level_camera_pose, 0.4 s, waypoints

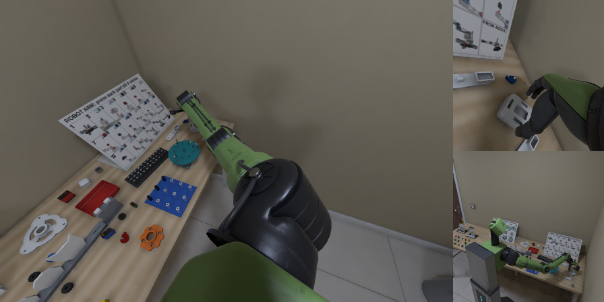R -178 557 695, 19 98 4, -24 1 97, 72, tips 15 4 124, 24 90 125, 7 90 125, -10 40 67. Base. Head -58 50. Camera 616, 0 77 64, 100 0 0
R456639424519598504476501597072t500500500i500500500m500500500r500500500 B500500500 E500500

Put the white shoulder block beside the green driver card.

R456648424517598505476500597072t500499500
